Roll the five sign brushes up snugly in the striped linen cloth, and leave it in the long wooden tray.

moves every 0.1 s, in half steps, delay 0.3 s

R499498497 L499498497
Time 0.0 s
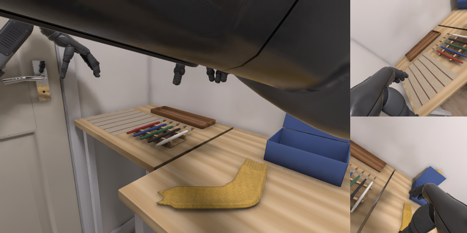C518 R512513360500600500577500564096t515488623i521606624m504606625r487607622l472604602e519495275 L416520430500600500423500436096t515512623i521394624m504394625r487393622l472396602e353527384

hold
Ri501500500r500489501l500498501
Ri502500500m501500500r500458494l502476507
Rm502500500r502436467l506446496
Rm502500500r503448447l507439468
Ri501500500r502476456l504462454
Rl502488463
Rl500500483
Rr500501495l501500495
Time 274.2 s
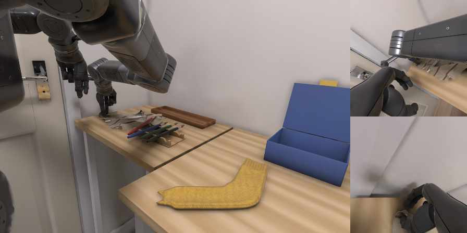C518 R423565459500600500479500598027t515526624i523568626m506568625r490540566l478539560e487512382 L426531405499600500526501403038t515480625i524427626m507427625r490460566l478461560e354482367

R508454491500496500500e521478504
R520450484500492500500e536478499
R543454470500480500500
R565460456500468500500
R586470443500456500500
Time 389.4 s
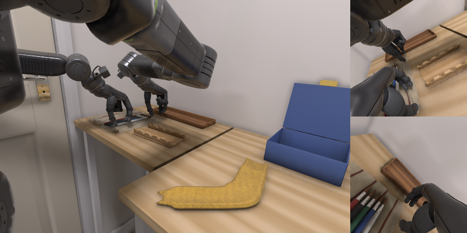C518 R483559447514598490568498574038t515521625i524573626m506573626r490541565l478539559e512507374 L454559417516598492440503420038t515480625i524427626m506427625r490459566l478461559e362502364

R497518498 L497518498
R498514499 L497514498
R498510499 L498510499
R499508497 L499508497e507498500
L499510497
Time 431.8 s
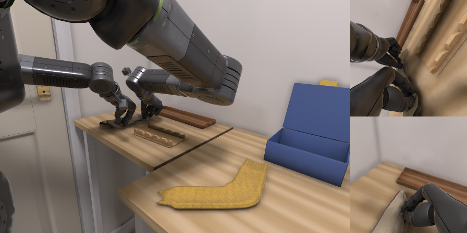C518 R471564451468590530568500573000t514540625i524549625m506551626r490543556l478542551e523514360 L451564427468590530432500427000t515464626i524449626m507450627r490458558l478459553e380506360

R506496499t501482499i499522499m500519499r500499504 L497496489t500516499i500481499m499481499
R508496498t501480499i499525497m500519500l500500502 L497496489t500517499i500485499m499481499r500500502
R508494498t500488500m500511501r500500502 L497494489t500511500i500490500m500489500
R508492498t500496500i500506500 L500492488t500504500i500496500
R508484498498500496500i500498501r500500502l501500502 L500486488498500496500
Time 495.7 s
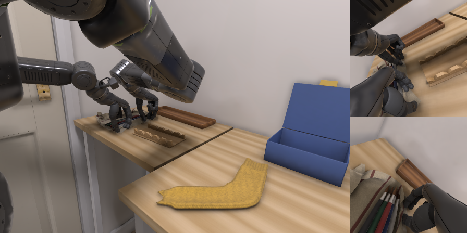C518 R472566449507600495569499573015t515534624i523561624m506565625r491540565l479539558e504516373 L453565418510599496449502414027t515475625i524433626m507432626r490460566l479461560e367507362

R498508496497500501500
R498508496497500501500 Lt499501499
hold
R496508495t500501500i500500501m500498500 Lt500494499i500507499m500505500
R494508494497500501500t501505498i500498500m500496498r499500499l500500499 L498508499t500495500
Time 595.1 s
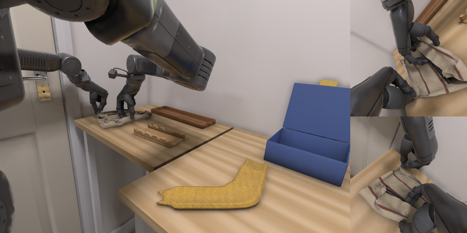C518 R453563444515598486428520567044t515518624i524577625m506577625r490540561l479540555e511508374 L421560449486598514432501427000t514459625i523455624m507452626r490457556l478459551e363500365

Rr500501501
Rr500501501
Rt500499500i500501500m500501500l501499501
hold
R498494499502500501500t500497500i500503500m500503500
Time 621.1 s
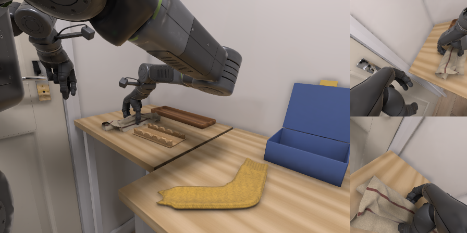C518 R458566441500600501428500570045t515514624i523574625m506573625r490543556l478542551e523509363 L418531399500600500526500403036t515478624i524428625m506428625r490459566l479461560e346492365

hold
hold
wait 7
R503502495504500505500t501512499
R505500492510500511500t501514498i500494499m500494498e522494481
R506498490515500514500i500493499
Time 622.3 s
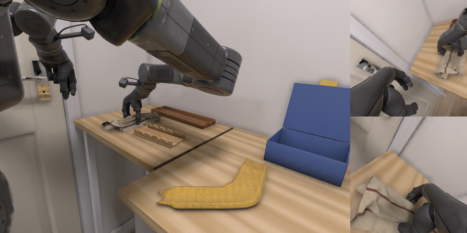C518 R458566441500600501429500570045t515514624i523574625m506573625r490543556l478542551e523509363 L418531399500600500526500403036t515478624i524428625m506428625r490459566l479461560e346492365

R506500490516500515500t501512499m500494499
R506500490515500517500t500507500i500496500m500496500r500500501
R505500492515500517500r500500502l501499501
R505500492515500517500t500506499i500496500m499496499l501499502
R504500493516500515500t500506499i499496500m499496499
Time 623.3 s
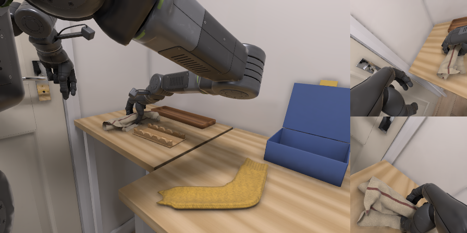C518 R460564439479595521432470567022t515528623i523565624m506564624r490542558l479541553e532508353 L419531399500600500526500403036t515478624i524428625m506428625r490459566l479461560e346492365

Rt500498501m500499501r500499503l501499503
R499500497r500499504l501499503
Rl501499503
Rr500499503l500499502
Rl500499502
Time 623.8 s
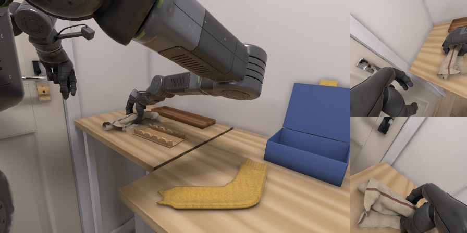C518 R460564439477595523433468566021t515528624i523564625m506564625r490541559l479540554e533509352 L418531399500600500526500403036t515478624i524428625m506428625r490459566l479461560e346492365

Rt500502500i500497500m500497499
R500502496498500496500t500506499i500495499m500495498r500501499l500501499
R502502494496500495500t500508498i500494499m499494498r500500497l501501498
R502502494496500495500t500509498m499494498r500500497
R502504494496500495500r500500497l501501498
R503504495494500494500i499495499r500501497l500500498
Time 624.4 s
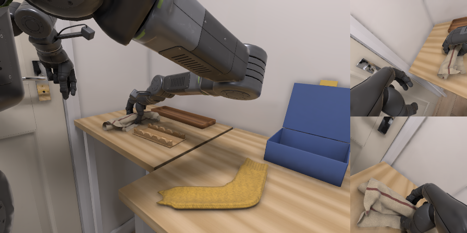C518 R460564439477595522432468566019t516529624i523563625m507563625r490541563l478539557e533509352 L418531399500600500526500403036t515478624i524428625m506428625r490459566l479461560e346492365

R503506495494500494500i499494499l500500498
R503506495494500494500t500503500i500497500m500498501r500501498l500500498
R502508494494500494500t500501500i500498500l500501499
R500508496t500502500i500498500m500498500
Rt500504499i500497499m500497499
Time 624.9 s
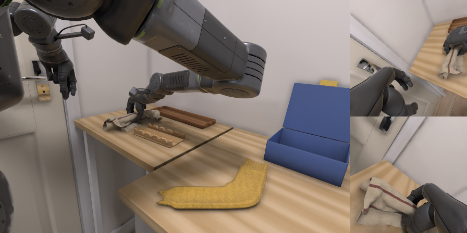C518 R461564438481596519431473567009t516535623i523559624m506558623r490541558l479540553e533508353 L418531399500600500526500403036t515478624i524428625m506428625r490459566l479461560e346492365

Rt501506498i500496499m500496499r500501500
Rm500496499r500501499l500500499
hold
Rt500506499
hold
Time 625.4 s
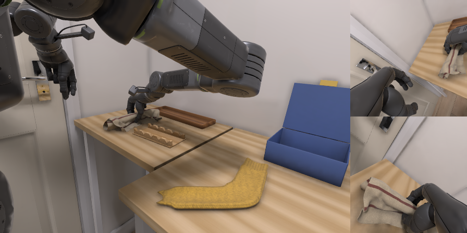C518 R461564438482597518431475568007t515535623i523557624m506556624r490542557l478541552e532508353 L419531399500600500526500403036t515478624i524428625m506428625r490459566l479461560e346492365

Rm500497499l500501500
Ri499496499m500496499
Rt501507498
hold
hold
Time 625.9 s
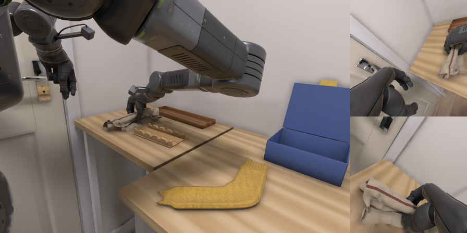C518 R461564438482597518431475568006t515536623i524557624m506556624r490543556l478541551e532508353 L419531399500600500526500403036t515478624i524428625m506428625r490459566l479461560e346492365

R500508496
R500506496t500506498
R499502497i499496500m500497499
R499500497
R499498497t500505499
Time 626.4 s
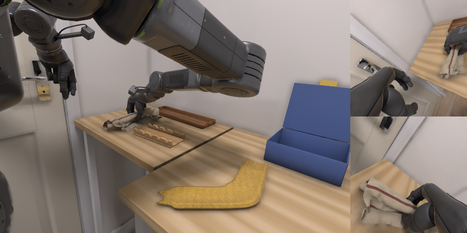C518 R461564438482597518431475568006t516535623i523557624m506555624r490543556l478542551e532507353 L418531399500600500526500403036t515478624i524428625m506428625r490459566l479461560e346492365

R499496497
R499494497
R499490497t501506499i500495499m500496499
hold
Rt501507498
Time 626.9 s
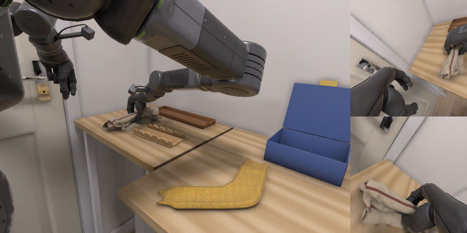C518 R461563438483597517431476568006t515535623i523557625m506555625r490543556l478542551e533507353 L419531399500600500526500403036t515478624i524428625m506428625r490459566l479461560e346492365

Rt501508498i499495498m500496498
hold
hold
hold
R498490499
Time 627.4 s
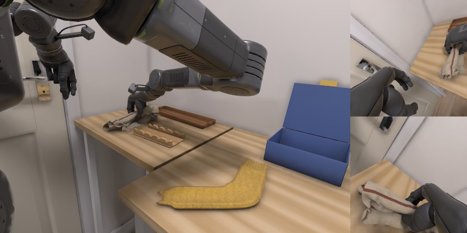C518 R461563438483597517431476568006t515535624i524556626m507554625r490543556l478542551e533507353 L419531399500600500526500403036t515478624i524428625m506428625r490459566l479461560e346492365

R499484497
R499476497
R499472497
R498464499
R497460498
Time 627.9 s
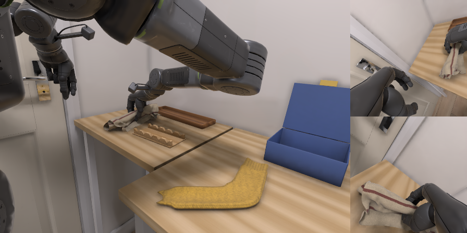C518 R461561438483597517431476568006t515535624i524556625m507554625r490543556l478542551e533506353 L418531399500600500526500403036t515478624i524428625m506428625r490459566l479461560e346492365

R497458498
R499460497
R499464497
R497468498
R497480498
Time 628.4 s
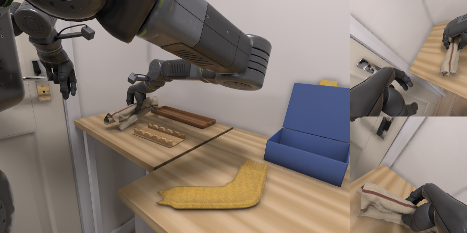C518 R461554438483597517431476568006t515535624i524556625m507554625r490543556l478542551e534504353 L418531399500600500526500403036t515478624i524428625m506428625r490459566l479461560e346492365

hold
hold
hold
hold
R504498500500506500500
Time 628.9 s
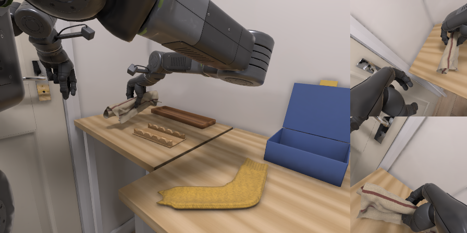C518 R461548438483597517431476568006t515535624i524556625m507554625r490543556l478542551e535502353 L418531399500600500526500403036t515478624i524428625m506428625r490459566l479461560e346492365

R513496506502512501500
R526496512503524499500
R536496518503532499500
R543496522503540499500
R546494524504542500500
R546494524504542500500
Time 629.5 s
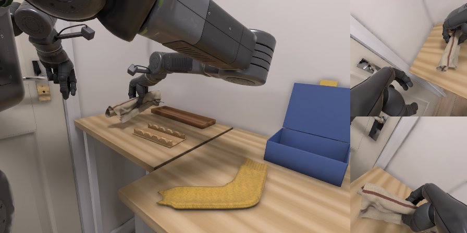C518 R464548439484597519436476573005t515535624i524556625m507554625r490543556l478542551e536501353 L418531399500600500526500403036t515478624i524428625m506428625r490459566l479461560e346492365

R544496523504542500500
R544496523503544499500
R543496525503544499500
R547496527503544499500
R547496527506544499500e490514508
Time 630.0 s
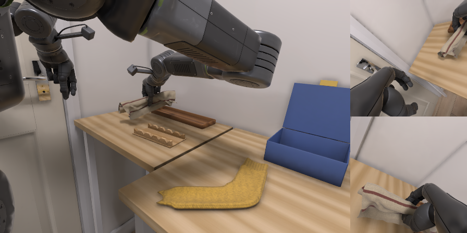C518 R476548446492596525465473590005t515535624i524556625m507554625r490543556l478542551e537503350 L419531399500600500526500403036t515478624i524428625m506428625r490459566l479461560e346492365

R546496524506544499500m499497499
R546494524504544498500
R545492526503542499500
R545494526503542499500
R545496526504544500500
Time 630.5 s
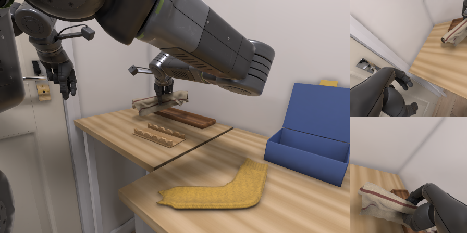C518 R487548453502596529499471596003t515536624i523555625m507553624r490543556l478542551e534507352 L418531399500600500526500403036t515478624i524428625m506428625r490459566l479461560e346492365

R547496527506544499500
R545496526504542498500i499495499
R545496526503542499500
R545494526503542499500
R543498525504542498500m500497499
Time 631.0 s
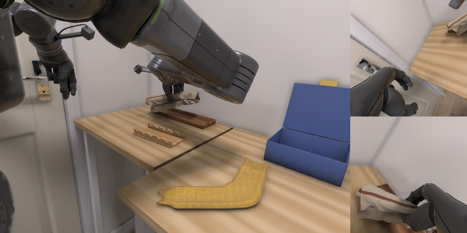C518 R499547460513595529533468589004t515536624i524556625m506553625r490543556l478542551e528512356 L418531399500600500526500403036t515478624i524428625m506428625r490459566l479461560e346492365

R537502521508534495500
R526512514511528493500
R514520504514516490500
R504526498513508487500
R499524494510502488500e496510495
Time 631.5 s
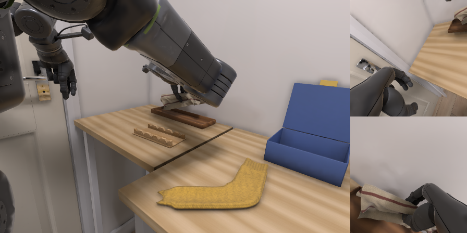C518 R511548466523594526560465572004t515535624i524556626m506553625r490543556l478542551e519515364 L418531399500600500526500403036t515478624i524428625m506428625r490459566l479461560e346492365

R496518495508500491500
R497506498
hold
Rt501508498
hold
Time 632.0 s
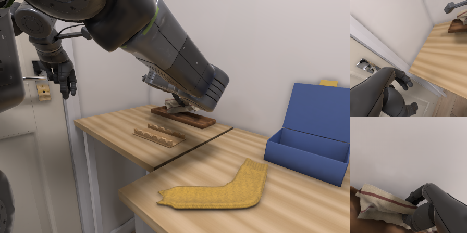C518 R513553467533589532562454563004t514535624i524556626m506553625r490543556l478542551e516518364 L419531399500600500526500403036t515478624i524428625m506428625r490459566l479461560e346492365

R499496497
Ri499494498
hold
R498502496504500498500
R496508495505500496500
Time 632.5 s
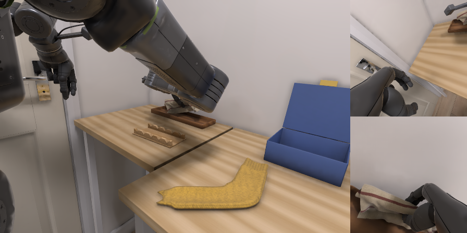C518 R513554467533588533562453563004t514535624i524556626m506553625r490543556l478542551e516518364 L419531399500600500526500403036t515478624i524428625m506428625r490459566l479461560e346492365

R493516493507500493500
R492520490508500491500
R489522488507500493500
R486520484505500496500
R485516483
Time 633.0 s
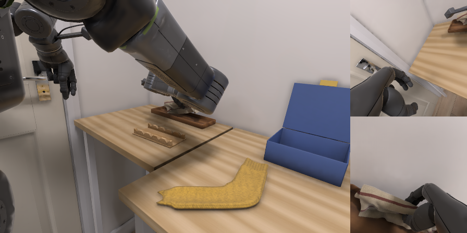C518 R513555467536587535561450562004t514535624i524556626m506553625r490543556l478542551e516520363 L419531399500600500526500403036t515478624i524428625m506428625r490459566l479461560e346492365

R483510482
R486506484
R489504488
hold
hold
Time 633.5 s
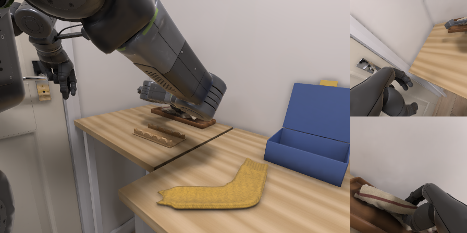C518 R510561464538584538559446560004t514535624i524556626m506553625r490543556l478542551e515523361 L418531399500600500526500403036t515478624i524428625m506428625r490459566l479461560e346492365

hold
hold
hold
R498498496
R498502496
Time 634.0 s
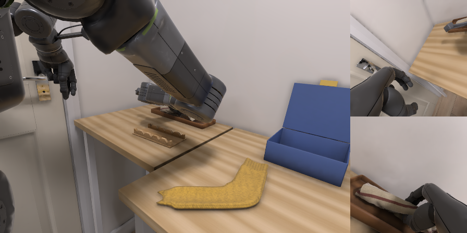C518 R509562463538584538559446560004t514535624i524556626m506553625r490543556l478542551e515523361 L418531399500600500526500403036t515478624i524428625m506428625r490459566l479461560e346492365

R498504496
R498504496499500502500
R498504496
R498504496
hold
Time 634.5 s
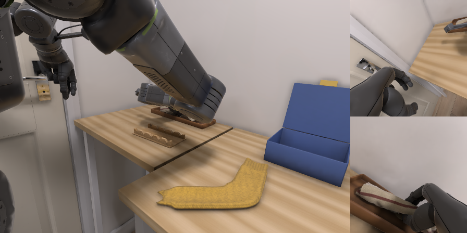C518 R508562462538584538559446560004t514535624i524556626m506553625r490543556l478542551e515524360 L419531399500600500526500403036t515478624i524428625m506428625r490459566l479461560e346492365

R498496499
hold
hold
hold
hold
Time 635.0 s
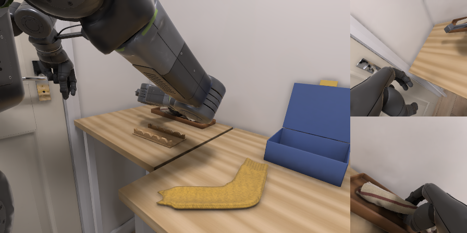C518 R508563462538584538559446560004t514535624i524556626m506553625r490543556l478542551e514524360 L418531399500600500526500403036t515478624i524428625m506428625r490459566l479461560e346492365

hold
hold
R501492498501500498500
R501484498502500497500
R502474501506500494500
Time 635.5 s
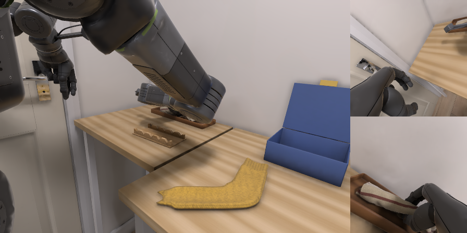C518 R508563462538584538559446560004t514535624i524556626m506553625r490543556l478542551e514524360 L419531399500600500526500403036t515478624i524428625m506428625r490459566l479461560e346492365

R502466504508500491500
R504464505511500490500
R507468507513500487500
R510472511517500485500
R513478513519498481500
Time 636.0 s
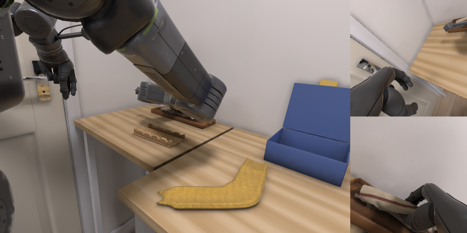C518 R509558463541581541557442558004t514535624i524556626m506553625r490543556l478542551e515523360 L419531399500600500526500403036t515478624i524428625m506428625r490459566l479461560e346492365

R511482512518498483500
R509488508513500487500
R504492505509500494500
hold
hold
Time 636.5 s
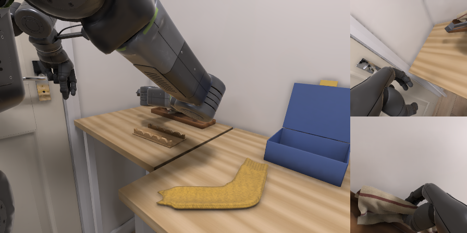C518 R512553467551569551548428550004t514535624i524556626m506553625r490543556l478542551e514523361 L419531399500600500526500403036t515478624i524428625m506428625r490459566l479461560e346492365

R498496496
hold
hold
hold
hold
